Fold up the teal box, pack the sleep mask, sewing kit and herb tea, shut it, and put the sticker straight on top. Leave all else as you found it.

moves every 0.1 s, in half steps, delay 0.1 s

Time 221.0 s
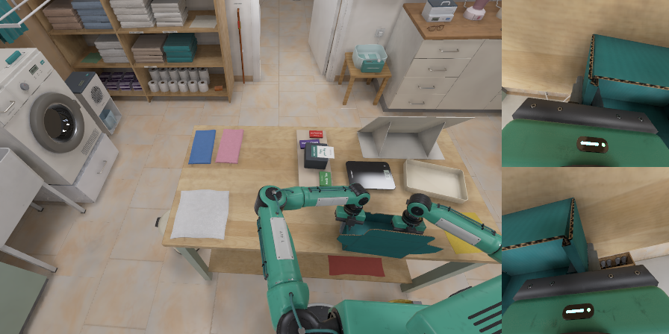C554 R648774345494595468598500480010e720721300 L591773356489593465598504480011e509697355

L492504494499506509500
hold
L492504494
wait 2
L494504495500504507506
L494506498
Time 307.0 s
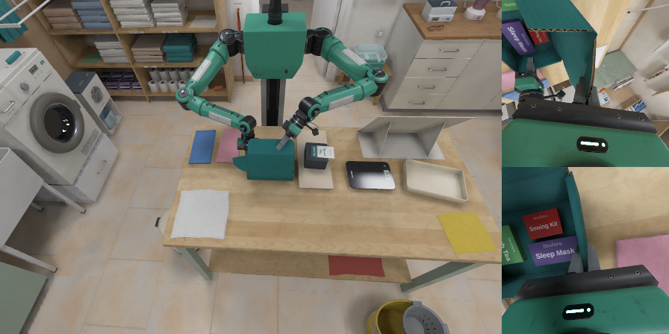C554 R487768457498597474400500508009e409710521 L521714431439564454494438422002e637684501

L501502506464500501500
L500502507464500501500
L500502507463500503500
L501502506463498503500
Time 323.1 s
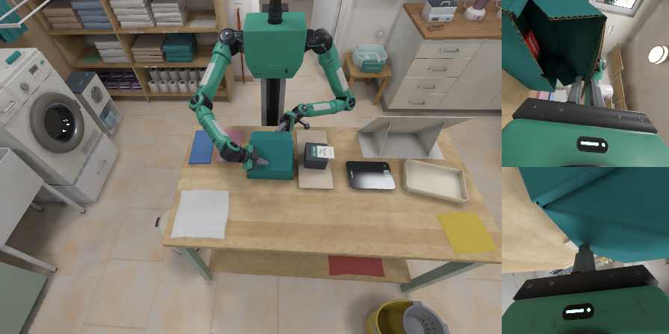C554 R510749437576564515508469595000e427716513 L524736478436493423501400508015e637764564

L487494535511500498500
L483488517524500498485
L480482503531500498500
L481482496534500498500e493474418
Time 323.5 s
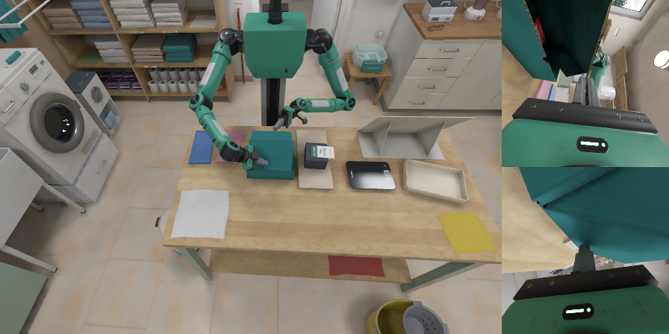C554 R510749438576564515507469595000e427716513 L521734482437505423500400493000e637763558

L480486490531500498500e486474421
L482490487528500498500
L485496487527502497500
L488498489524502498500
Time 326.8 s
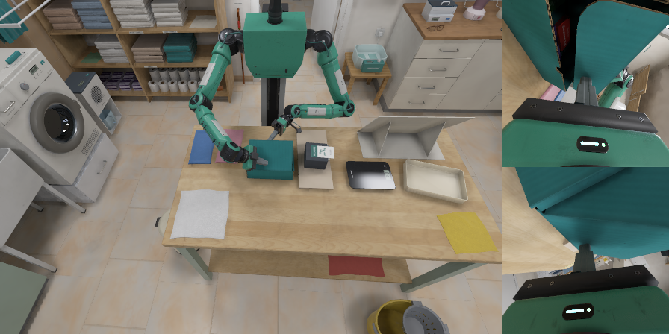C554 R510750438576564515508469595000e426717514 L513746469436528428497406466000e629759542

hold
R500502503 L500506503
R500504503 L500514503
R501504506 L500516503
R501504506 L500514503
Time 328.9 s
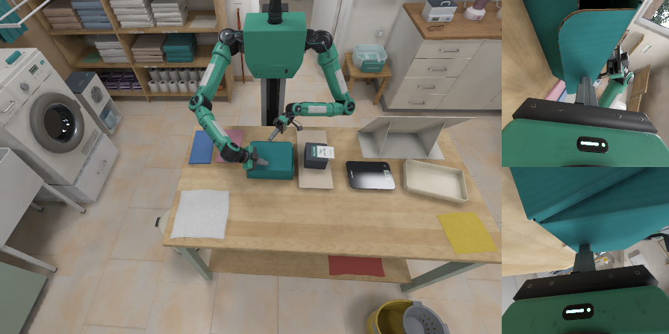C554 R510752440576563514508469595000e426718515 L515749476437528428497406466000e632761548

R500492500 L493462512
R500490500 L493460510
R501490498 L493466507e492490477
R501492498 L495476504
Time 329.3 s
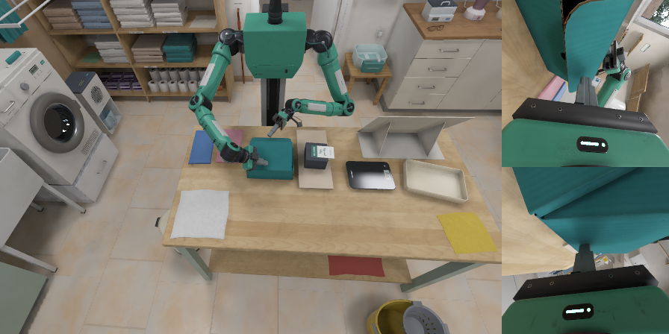C554 R510751439576564515508469595000e426717514 L514742478437528428497406466000e630761546

L497488500497500500500
L498502499
L499512494494500501500
L500516493490500500500
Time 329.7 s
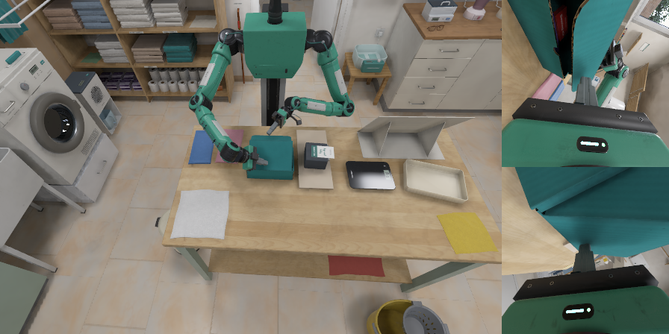C554 R510750439576564515507469595000e427717514 L513740477437527427497406467000e630760545

L500518490490500500500
L499516487490500500500
L501514486492500501500
L499512484492500501500
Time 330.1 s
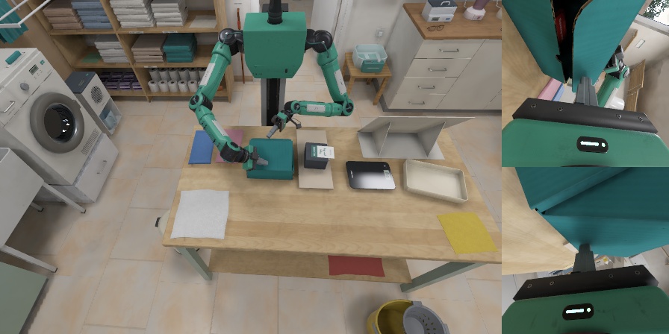C554 R510750439576564515507469595000e427717514 L513744475436521426498403474000e630762548

L501510486490500500500
L501508486490500500500
L499506487490500500500e496504502
L499506487490498500500e495506504
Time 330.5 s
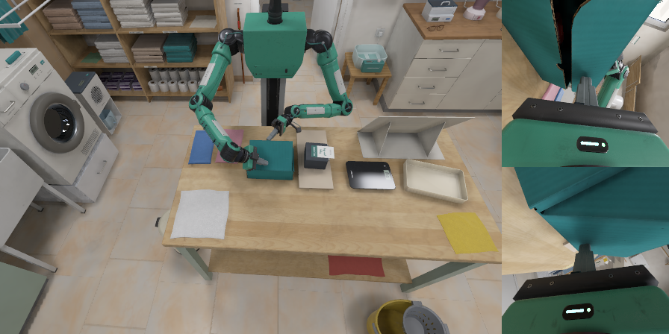C554 R510750439576564515508469595000e427717514 L513746471436516425498402481000e629763550

L500504490492498501500
L500502490
L499500494497500500500
hold
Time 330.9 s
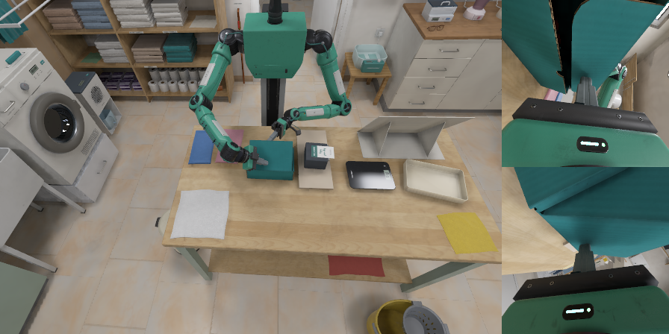C554 R510750438576564515508469595000e427717514 L513747469436512424499401486000e628764551

hold
L500498497
L499500494
R499502504 L499504494
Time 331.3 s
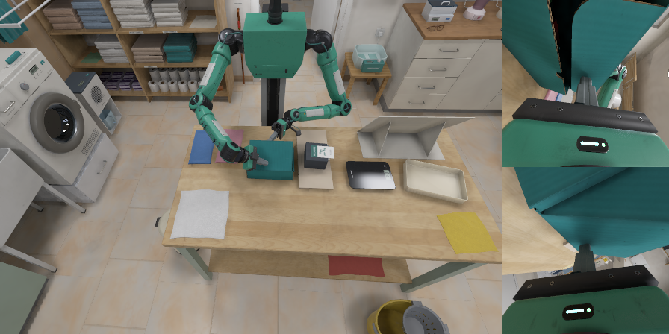C554 R510750438576564515508469595000e427717514 L513747469436511424499401486000e628764551

R500504507 L500508500
R500506507 L499512502
R500506507 L499514502
R500506507 L499514502
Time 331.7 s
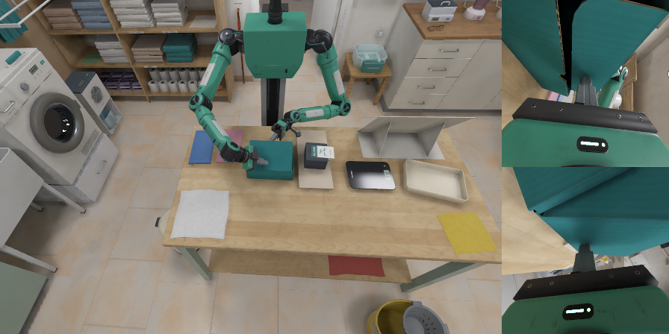C554 R510751439576564514508470595000e426717514 L513749469436511424499401486000e628765553

R500506507 L500512500
R500508507 L500508500
R500508507 L500506500
R500508507
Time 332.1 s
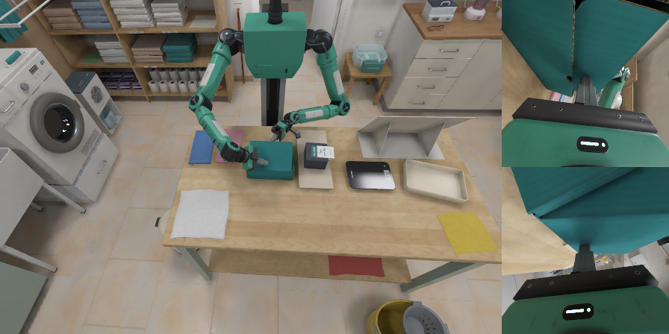C554 R510751439576563514508470595000e426718515 L513752469436511424499401486000e627766554

R500510507 L500500500
R499512509
R500514510
L500498500
hold
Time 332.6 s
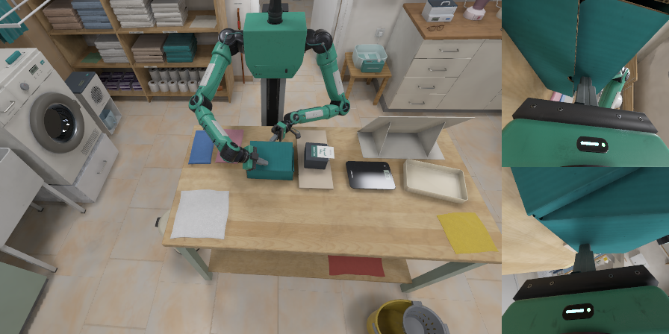C554 R510751439576563514508470595000e426718515 L513752469436511424499401486000e627766555

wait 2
R500516510
R500518510
R500520510 L500498500
L500498503
L501496506
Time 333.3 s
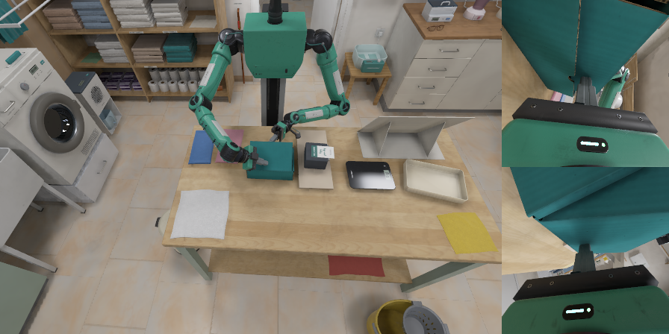C554 R510752439577563514508470595000e426718515 L513752469436511424499401486000e627766555

L501494508
L503494512
L507490520e512496504
L510488527e517496507
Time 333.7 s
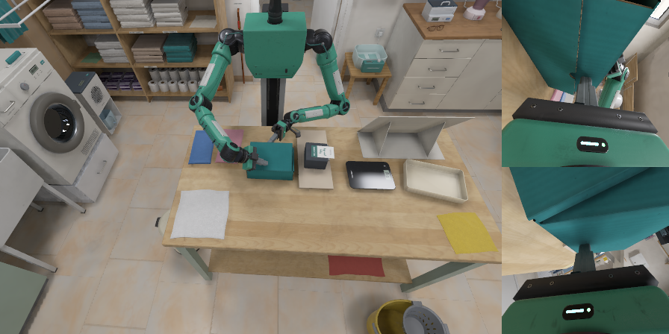C554 R510753440576563514508470595000e426719515 L513752471436511424499401486000e629766556

L509490521e510498507
hold
hold
hold
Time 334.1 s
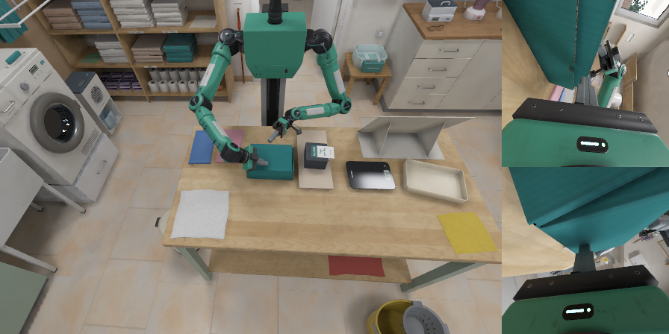C554 R510753440576563514508470595000e426719515 L515750474436511424499401486000e630766558

R501508506
R502510507
R502514507
R502514507
R501514506
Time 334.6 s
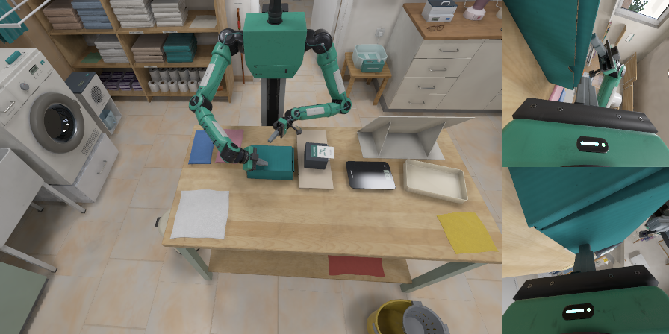C554 R510754440576564514508470595000e426719515 L515750474436511424499401486000e630766558

R501514506
hold
R502514504
R502516504
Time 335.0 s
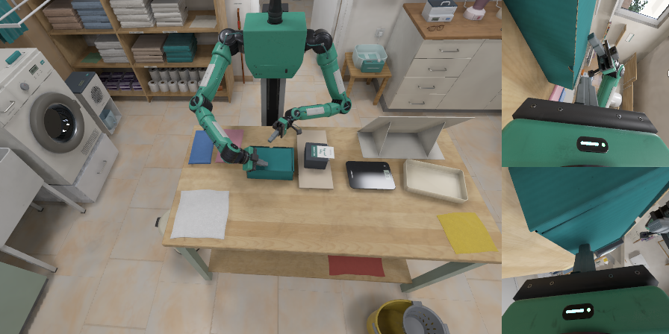C554 R510755440576563514507470595000e426720516 L515750475436511424499401486000e630766558

R502518504
R502520504
hold
R502522504
hold
R500500500500500500500
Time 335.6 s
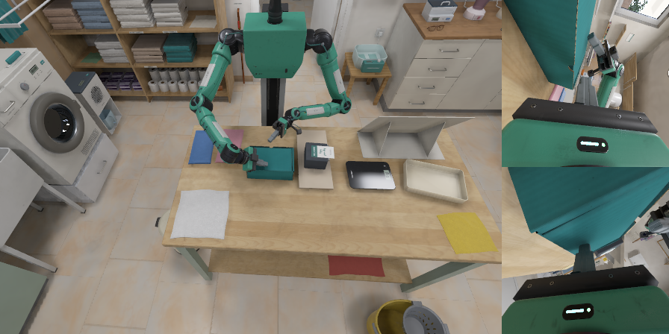C554 R510755440577563514507470595000e426720515 L515750475436511424499401486000e630766558

hold
hold
hold
hold
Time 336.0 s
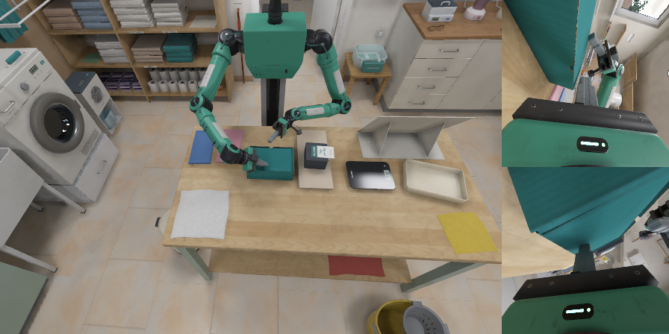C554 R510755440577562514507470595000e426720516 L515750474436511424499401486000e630766558

hold
R499486504499500504500 L528498513497500500514
R496470505497502508500 L555498523496502499509
R495462504493504510500 L568496525494502501500
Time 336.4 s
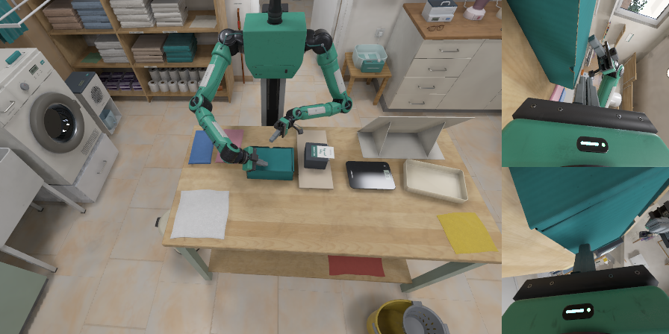C554 R510752440575565513508471595000e425719515 L520750476436510424499401488008e636765562

R492464504492504511500 L568496522494502501503e561474539
R489466505493504512500 L566500518e559472538
R488466503492504514500 L568500515494500501503e557470541
R489468505492504514500 L568500515494500501500e553470546
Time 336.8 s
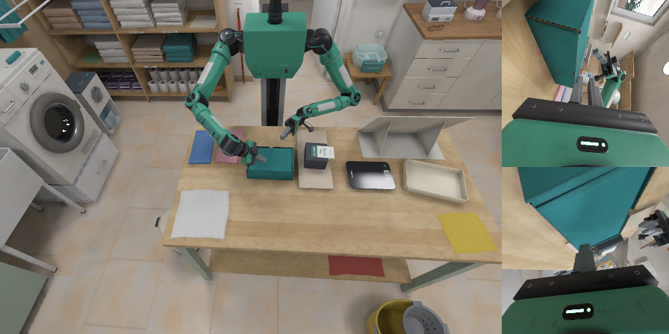C554 R508745440569572507514477596000e420713515 L535750480435507424499400491014e649759571

R490466503492504514500 L570498516494502501503
R490464503493504512500 L571500512
R488466503493504512500 L570502506496500499503e530478554
R486468505492504514500 L569504503494500501500
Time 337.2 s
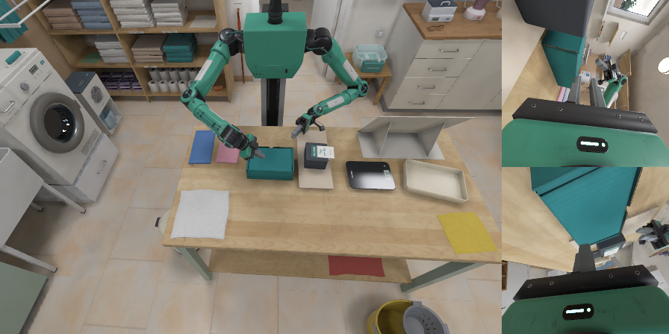C554 R506738441562579501519484597000e417707515 L550750482434505425499400494020e659752582

R488466503492504514500 L568504502494500501503
R489464505492504514500 L568502502
R489464505492504514500 L569500501497500500500
R489464505492504514500 L570502499496502502500
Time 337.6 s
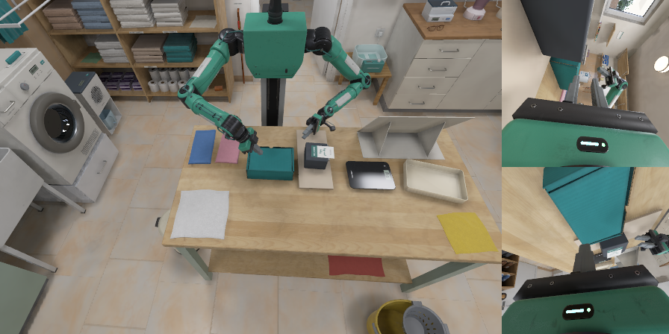C554 R503731441553585495523492597000e415701514 L565751482434503425500400497023e664746592

R488464503493504512500 L571502497494500501505
R488466503493506512500e496464495 L571504497496500499500
R489468505493504512500 L567502497
R492478504494502508500 L567504492
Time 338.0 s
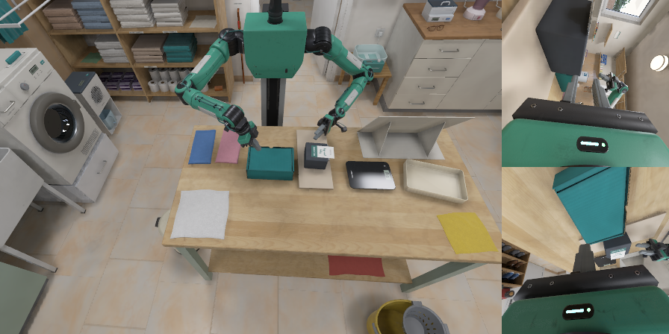C554 R501725441545588489527498596000e414696514 L578752481433501426500400499028e667742598

L567504487497500500500
L560508475e507496498
L551508468e505500486
L531504478
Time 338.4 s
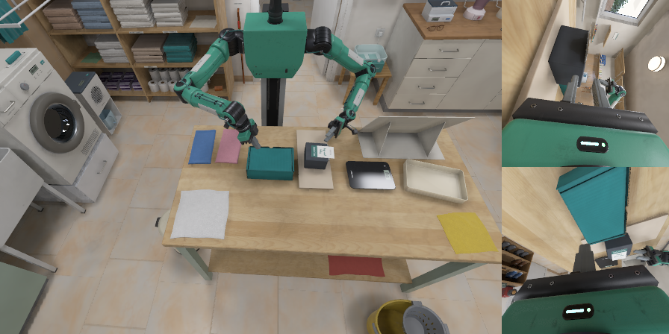C554 R501723442543589487527500596000e413693514 L592754477433500426500400500028e670738601

hold
hold
hold
hold
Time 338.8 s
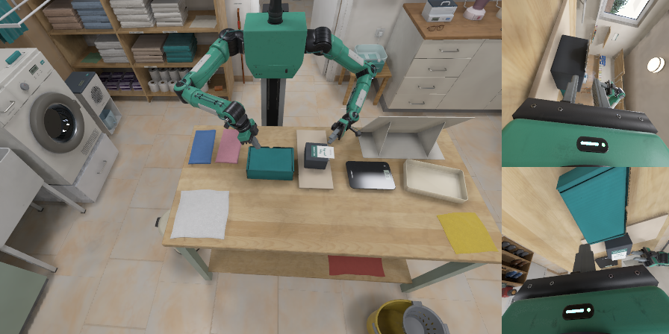C554 R501723442543589488527500596000e413693514 L595754475433500426500400500028e670738599

hold
hold
R498500503 L496498502
hold
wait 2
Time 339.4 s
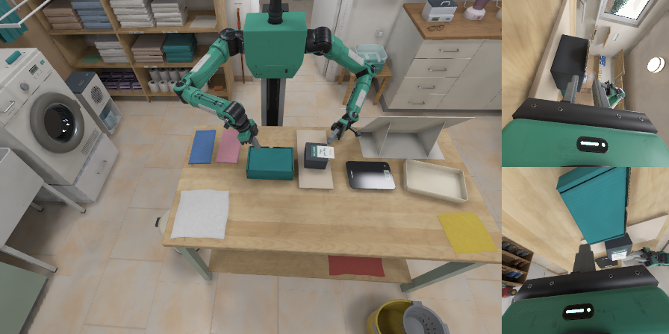C554 R501723442543589488527500596000e413694514 L594754475433500426500400500028e670738599

L498498486500500500503
L498498472500500500497e507496460
L499498464
L498500466501500498494
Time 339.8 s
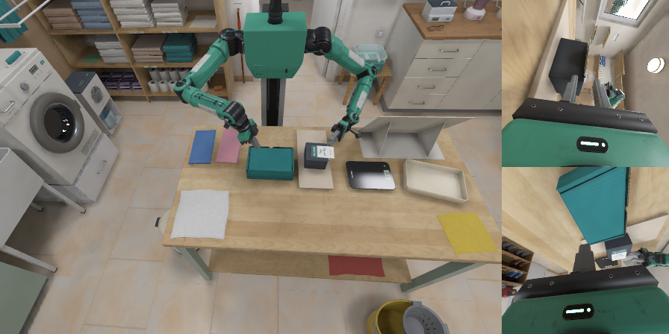C554 R501724441543589488527500596000e413694514 L594754470433500426500400500025e671738593

R498498503 L496500465
L498498466
L499498464
L499498467
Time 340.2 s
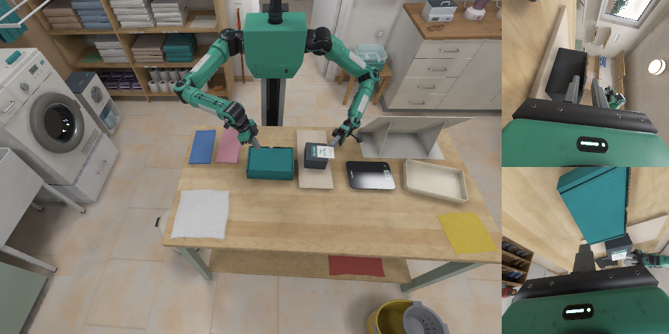C554 R501723442543589488527500596000e413694514 L594754463433500426500400500024e671738587

L500498480
L499496494500498500503
hold
L498498503500500500497
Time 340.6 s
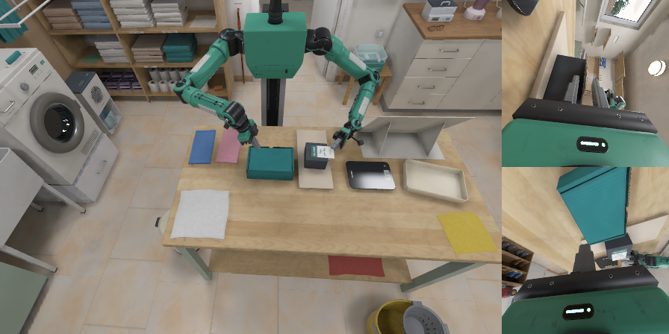C554 R501724442543589488527500596000e413694514 L594754459434500425500400500027e670739583

hold
hold
hold
hold
hold
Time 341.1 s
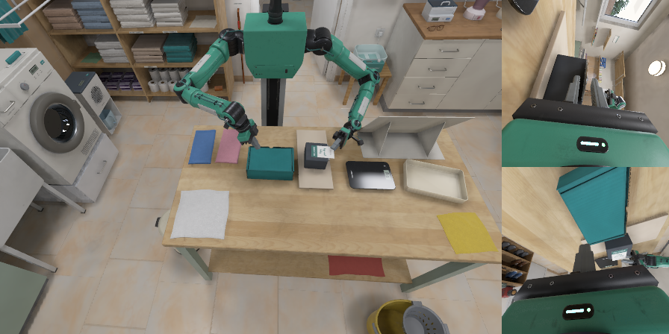C554 R501724442543589488527500596000e413694514 L594754459433500425500400500022e671739583

hold
L498494503
L498492503500500500478
hold
hold
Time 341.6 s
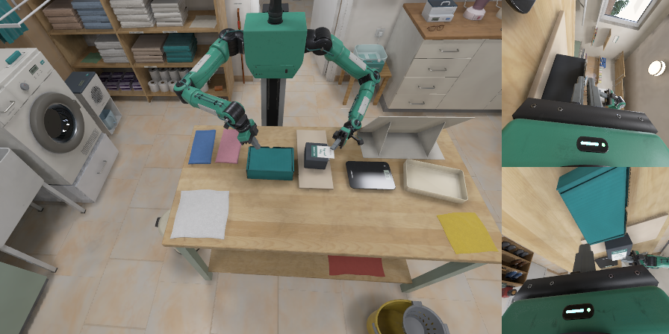C554 R501724442543589488527500596000e413694514 L594754459434501425500400499000e671738583

hold
hold
hold
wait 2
L499496502498500499500
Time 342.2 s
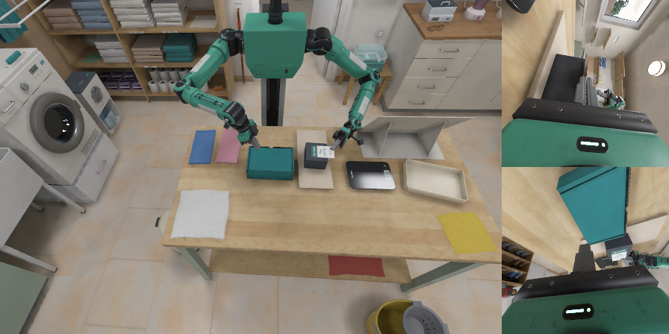C554 R501724442543589488527500596000e413694514 L594754459434500425500400499000e671738583

L499494502498500496500
L499492502499500494500
L499490502499500492500
L499490502499500492500
